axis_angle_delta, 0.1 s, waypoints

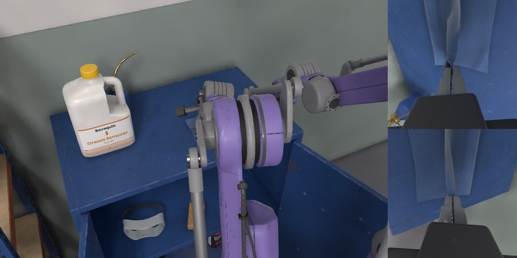R 575 -247 965, 57 -5 -82, 82 -6 57, 2. L 591 -3 965, 57 -4 -82, -82 5 -57, 2. Camera -190 335 1680, 70 -29 -65, -40 -92 -3

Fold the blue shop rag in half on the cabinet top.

right position: -1.5 0.0 -1.5; rotation: 0.02 -1.00 -0.01 1.6; gripper: 0.1
left position: -1.5 0.1 -1.5; rotation: 0.02 -1.00 -0.02 1.6; gripper: 0.2
